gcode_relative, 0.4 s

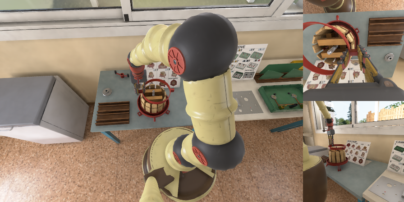R 480 65 1009, -1 1 -100, 31 95 0, 28. Base. Camera 37 168 1706, 44 -18 -88, -38 -93 0

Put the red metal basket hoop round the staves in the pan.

G91 G1 X5.4 Y15.9 Z-9.7 A0.0 B-0.1 C-0.3 S0.3
